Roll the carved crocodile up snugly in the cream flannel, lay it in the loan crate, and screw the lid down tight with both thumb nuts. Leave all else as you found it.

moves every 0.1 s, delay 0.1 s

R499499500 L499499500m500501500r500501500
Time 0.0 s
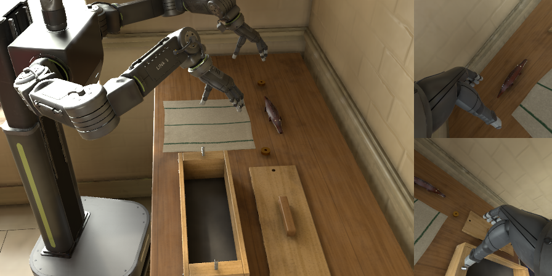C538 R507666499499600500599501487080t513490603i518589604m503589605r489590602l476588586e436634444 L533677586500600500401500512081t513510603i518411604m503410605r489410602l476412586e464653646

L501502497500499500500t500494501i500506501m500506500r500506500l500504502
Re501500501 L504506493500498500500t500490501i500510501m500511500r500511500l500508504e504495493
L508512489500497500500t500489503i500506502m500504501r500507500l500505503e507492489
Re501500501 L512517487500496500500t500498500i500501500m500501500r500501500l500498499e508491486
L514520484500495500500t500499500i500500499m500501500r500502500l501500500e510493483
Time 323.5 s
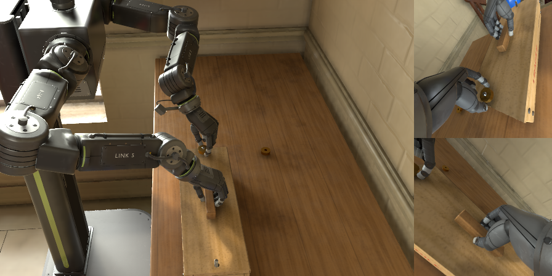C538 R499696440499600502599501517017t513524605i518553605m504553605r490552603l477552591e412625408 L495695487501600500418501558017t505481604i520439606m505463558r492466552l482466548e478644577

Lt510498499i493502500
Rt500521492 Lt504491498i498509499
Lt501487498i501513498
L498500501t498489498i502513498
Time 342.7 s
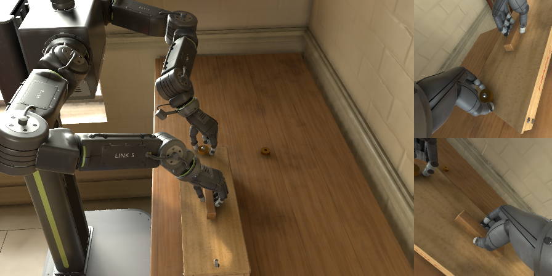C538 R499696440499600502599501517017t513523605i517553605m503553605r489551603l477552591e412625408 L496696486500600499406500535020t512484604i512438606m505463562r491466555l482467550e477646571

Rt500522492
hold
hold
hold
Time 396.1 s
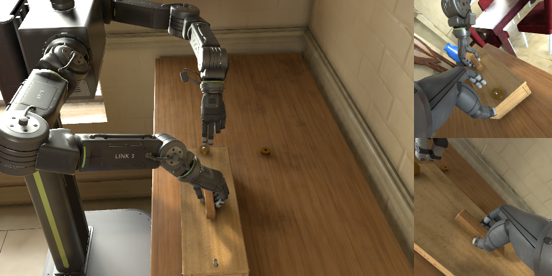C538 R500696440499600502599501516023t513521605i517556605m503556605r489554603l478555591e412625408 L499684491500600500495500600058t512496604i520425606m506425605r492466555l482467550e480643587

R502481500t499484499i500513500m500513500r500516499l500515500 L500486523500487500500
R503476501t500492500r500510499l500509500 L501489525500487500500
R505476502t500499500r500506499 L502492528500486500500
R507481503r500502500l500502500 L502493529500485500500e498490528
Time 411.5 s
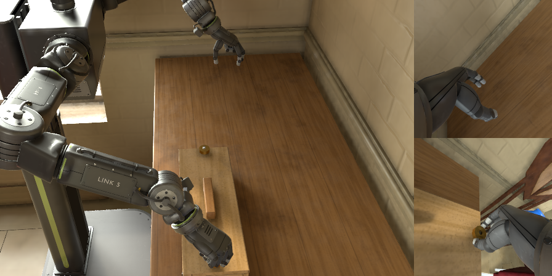C538 R502694393500600501592500462013t513521604i513557605m506538553r492536547l481536542e410622408 L515675573500600500400500504060t512497604i520425606m506424605r492466555l482467550e458623643

R498501501
R499501501
hold
hold
hold
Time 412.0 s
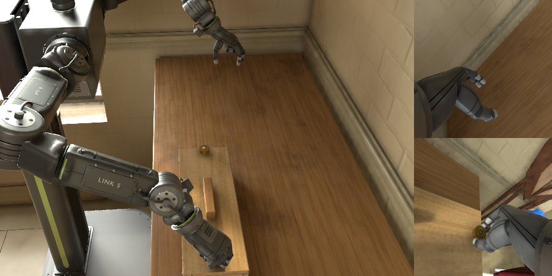C538 R502694393500600501592500462014t513522604i513558605m506538553r492536547l481536542e410623408 L515675573500600500400500504060t512497604i520425606m506424605r492466555l482467550e458623643

Rt500509498i501491498
Rt500499500i500501500m500500501r500500501l500500501
Rt500495500i500505500m500500502r500499502
Rt496496500i504504500m500500503l500499502
Rt490499500i510501500r500499502
R499499501t486504500i514496500m500500502l501499502
Rt487507500i513493500r500500502
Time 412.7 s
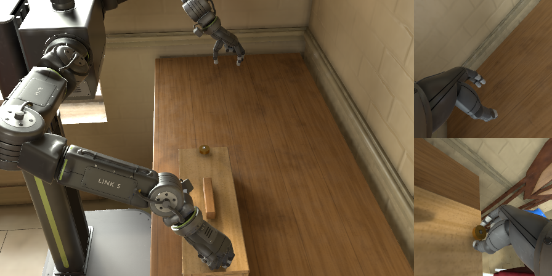C538 R502695393500600501592500462018t504519604i522560605m506538556r492535549l481534545e411623408 L515675573500600500400500504060t512497604i520425606m506424605r492466555l482467550e458623643

Rt493508500i506492500m500500501
Rt501510500i498491499m500500501
Rt508511499i494489498
Rt510508500i494491498l500500501
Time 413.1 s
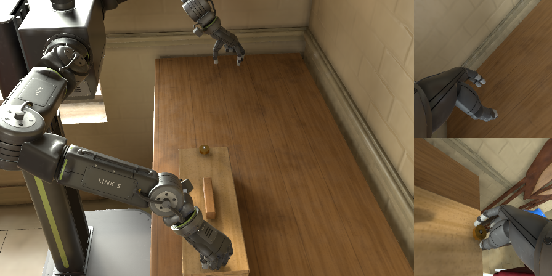C538 R502695393500600501592500462005t499528604i527553605m506538557r492535551l482534545e411623408 L515675573500600500400500504060t512497604i520425606m506424605r492466555l482467550e458623643

Rm500500501r500500501
Rt509505499i494493497
Rt509505499i493493497
Rt510505498i492493497
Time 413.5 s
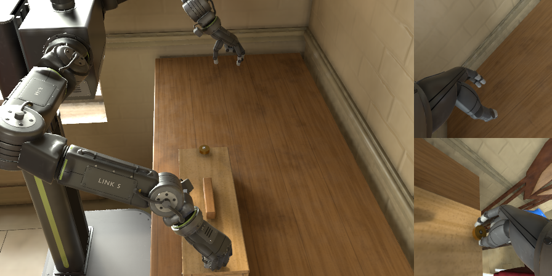C538 R502695393500600501592500462007t502526604i524554606m506538558r492535551l482534546e411623408 L515675573500600500400500504060t512497604i520425606m506424605r492466555l482467550e458623643

Rt511506498i493492497
Rt511508497i493492497
Rt510509497i494491497
Rt509510497
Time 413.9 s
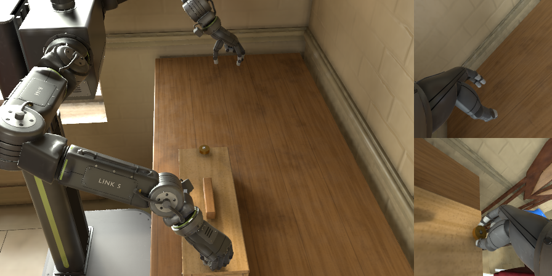C538 R502695393500600501592500462013t510522604i515557605m506538558r492535552l482534546e411623408 L515675573500600500400500504060t512497604i520425606m506424605r492466555l482467550e458623643

Rt505500500i497500500
Rt503498500i498503500
Rt502496500i499505500
Rt499497499i501503499
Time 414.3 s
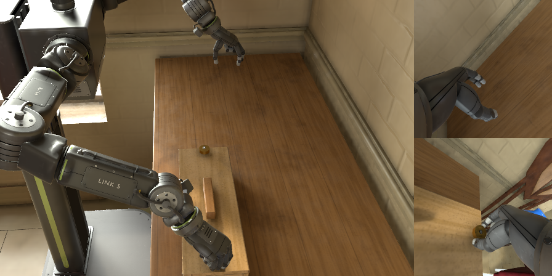C538 R502695393500600501592500462016t514520605i512559605m506538558r492535552l482534546e410623408 L515675573500600500400500504060t512497604i520425606m506424605r492466555l482467550e458623643

Rt492498500i507501500
Rt486503500i513497500
Rt484507500i515494500
Rt490508500i510492500
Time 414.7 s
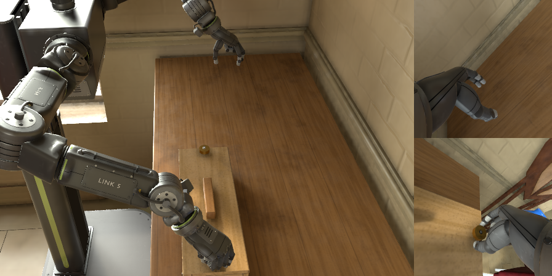C538 R502695393500600501592500462016t501520605i525559605m506538558r492535552l482534546e411623408 L515675573500600500400500504060t512497604i520425606m506424605r492466555l482467550e458623643

Rt498509499i502492499
Rt505511499i495490498
Rt508511499i493489498
Rt508506500i494492498
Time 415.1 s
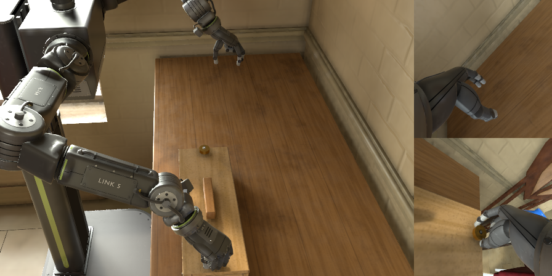C538 R502695393500600501592500462004t499528604i526552605m506538558r492535552l482534546e411623408 L515675573500600500400500504060t512497604i520425606m506424605r492466555l482467550e458623643

Rt509505500
Rt509505499i494493497
Rt510505498i493493497
Rt511506498i493493497
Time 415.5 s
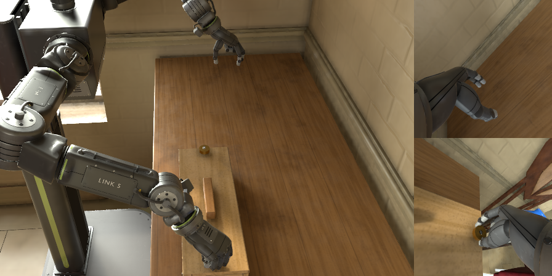C538 R502695393500600501592500462008t502525604i523555606m506538558r492535552l482534546e411623408 L515675573500600500400500504060t512497604i520425606m506424605r492466555l482467550e458623643

Rt512507498i493492497
Rt511509497i494491497
Rt510510497i495490497
Rt508511497
